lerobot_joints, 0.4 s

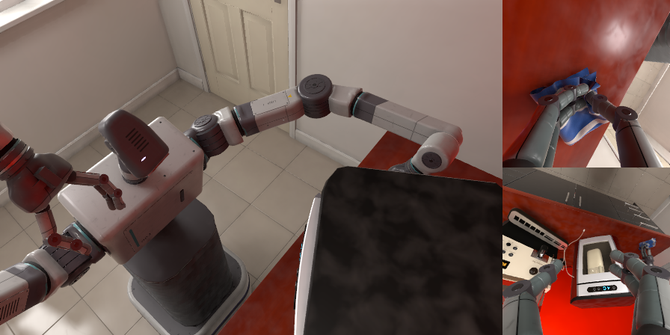R joints 167 45 -63 107 135 -115 -24, 339 -160 1362, 47 17 -87, -34 94 0, 69, tips 0 -44 146, 12 43 146, -12 43 147. L joints 127 57 -111 59 -70 113 -157, 600 462 945, -35 -13 -93, -86 -33 38, 0, tips 0 7 147, 12 -5 148, -12 -6 148. Torso joints 126. Camera 763 -191 1868, -46 42 -78, 75 65 -9
{"right_j1.pos": 167.4, "right_j2.pos": 45.3, "right_j3.pos": -63.2, "right_j4.pos": 107.2, "right_j5.pos": 135.2, "right_j6.pos": -115.3, "right_j7.pos": -24.4, "right_grip.pos": 55, "right_thumb_x.pos": 0.0, "right_thumb_y.pos": -43.7, "right_thumb_z.pos": 145.6, "right_index_x.pos": 11.5, "right_index_y.pos": 42.7, "right_index_z.pos": 146.3, "right_middle_x.pos": -11.5, "right_middle_y.pos": 42.6, "right_middle_z.pos": 146.6, "left_j1.pos": 127.5, "left_j2.pos": 57.1, "left_j3.pos": -111.0, "left_j4.pos": 59.1, "left_j5.pos": -70.3, "left_j6.pos": 113.0, "left_j7.pos": -156.8, "left_grip.pos": 0, "left_thumb_x.pos": 0.0, "left_thumb_y.pos": 7.1, "left_thumb_z.pos": 146.8, "left_index_x.pos": 11.5, "left_index_y.pos": -4.5, "left_index_z.pos": 147.6, "left_middle_x.pos": -11.5, "left_middle_y.pos": -6.0, "left_middle_z.pos": 147.7, "t1.pos": 125.9}

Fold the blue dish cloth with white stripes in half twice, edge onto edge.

{"right_j1.pos": 167.4, "right_j2.pos": 45.3, "right_j3.pos": -63.2, "right_j4.pos": 107.2, "right_j5.pos": 135.2, "right_j6.pos": -115.3, "right_j7.pos": -24.3, "right_grip.pos": 55, "right_thumb_x.pos": 0.0, "right_thumb_y.pos": -43.9, "right_thumb_z.pos": 145.6, "right_index_x.pos": 11.5, "right_index_y.pos": 42.6, "right_index_z.pos": 146.3, "right_middle_x.pos": -11.5, "right_middle_y.pos": 42.9, "right_middle_z.pos": 146.6, "left_j1.pos": 127.5, "left_j2.pos": 57.1, "left_j3.pos": -111.0, "left_j4.pos": 59.1, "left_j5.pos": -70.3, "left_j6.pos": 113.0, "left_j7.pos": -156.8, "left_grip.pos": 0, "left_thumb_x.pos": 0.0, "left_thumb_y.pos": -22.6, "left_thumb_z.pos": 128.2, "left_index_x.pos": 11.5, "left_index_y.pos": 18.3, "left_index_z.pos": 134.9, "left_middle_x.pos": -11.5, "left_middle_y.pos": 16.3, "left_middle_z.pos": 135.5, "t1.pos": 125.9}
